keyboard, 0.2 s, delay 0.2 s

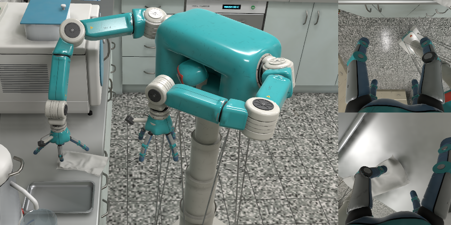R -361 1211 1386, 1 100 1, -15 -1 99, 83, tips 0 -30 123, 98 0 106, 0 66 123, -98 0 107. L 10 938 1118, 0 100 0, -75 0 66, 126, tips 0 73 123, 73 0 123, 0 -73 123, -73 0 123. Camera 1263, 3 58 81, 100 -5 0

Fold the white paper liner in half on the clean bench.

R> d7 r3 w1 q7
